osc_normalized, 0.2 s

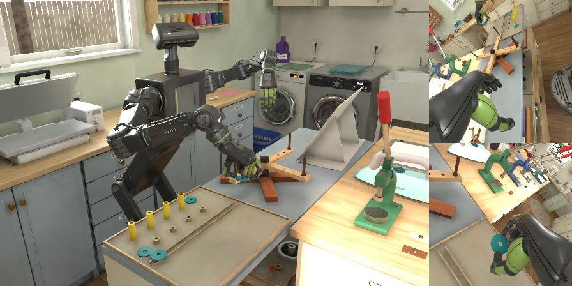R 582 -346 152, 0 0 -100, 94 34 0, 23, tips 16 20 107, 17 73 108, 6 45 65, -10 42 58, -21 41 52. L 317 289 205, -1 0 -100, -46 89 0, 72, tips 15 -3 124, 21 -90 125, 4 -90 126, -12 -91 121, -28 -93 108. Base. Camera 1088 -1209 663, -54 76 -36, 82 57 -2

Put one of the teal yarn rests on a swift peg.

[0.083, 0.202, 0.013, -0.003, 0.006, 0.022, 0.83, 0.000, 0.000, 0.000, 0.000, 0.000, 0.000, 0.000, 0.000, 0.000, 0.000, 0.000, 0.000, 0.000, 0.000, 0.000, 0.000, 0.000, 0.000, 0.000, 0.000, 0.000, -0.50, 0.000, 0.000, 0.000, 0.000, 0.000, 0.000, 0.000, 0.000, 0.000, 0.000, 0.000, 0.000, 0.000, 0.000, 0.000, 0.000, 0.000, 0.000]
